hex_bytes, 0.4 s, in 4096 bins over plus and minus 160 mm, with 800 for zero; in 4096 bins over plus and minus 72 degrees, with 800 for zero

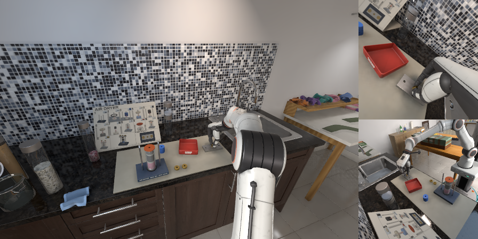R 219 581 780, 0 100 0, -33 0 94, 0, tips 22 52 177, 23 81 178, 9 64 89, -14 61 80, -31 60 72. Camera 618, 0 46 89, 100 0 0

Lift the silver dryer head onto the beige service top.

801800800800800800F437FF7B18027F584C8028027FE81A8027F580D7F97F480D
